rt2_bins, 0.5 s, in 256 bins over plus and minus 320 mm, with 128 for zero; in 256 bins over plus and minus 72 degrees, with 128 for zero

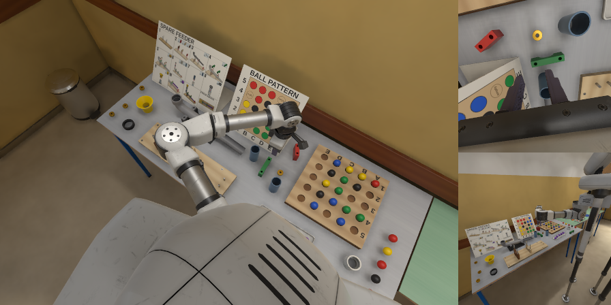R 678 21 913, 0 0 -100, -98 18 0, 36. Base. Camera 188 20 1770, 42 18 -89, 37 -93 -1

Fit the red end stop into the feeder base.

0 129 121 124 129 128 134 78 128 128 128
